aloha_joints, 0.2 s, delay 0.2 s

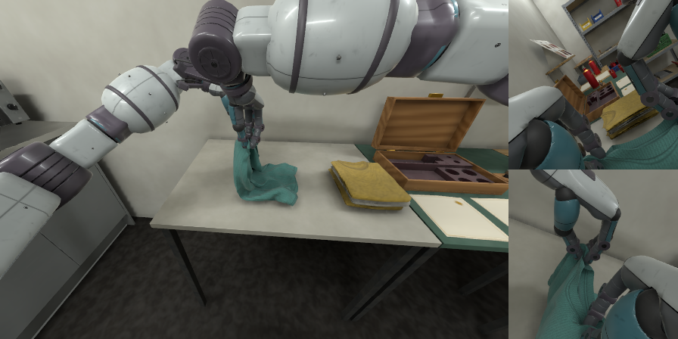R joints 147 22 -92 108 75 -102 106, 711 47 229, -1 -1 -100, 91 -41 0, 0, tips 26 52 152, 30 73 154, 5 58 153. L joints 116 33 -57 73 118 -75 -49, 858 59 232, 1 -36 -93, -4 93 -36, 0, tips 24 -51 151, 32 -70 155, 6 -66 153. Torso joints 277. Base. Head 3 35. Camera 266 5 443, 82 4 -57, 5 -100 0
[2.030, 0.577, -0.993, 1.275, 2.060, -1.317, -0.862, 0.00, 0.024, -0.051, 0.151, 0.032, -0.070, 0.155, 0.006, -0.066, 0.153, 2.566, 0.389, -1.613, 1.885, 1.306, -1.772, 1.850, 0.00, 0.026, 0.052, 0.152, 0.030, 0.073, 0.154, 0.005, 0.058, 0.153, 0.277, 0.000, 0.000, 0.000, 0.052, 0.613]

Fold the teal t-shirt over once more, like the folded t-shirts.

[1.971, 0.626, -0.976, 1.285, 2.074, -1.321, -0.926, 0.00, 0.025, -0.076, 0.140, 0.029, -0.049, 0.146, 0.006, -0.059, 0.149, 2.525, 0.320, -1.637, 1.861, 1.271, -1.759, 1.906, 0.00, 0.025, 0.078, 0.140, 0.029, 0.055, 0.147, 0.006, 0.050, 0.148, 0.277, 0.000, 0.000, 0.000, 0.052, 0.613]
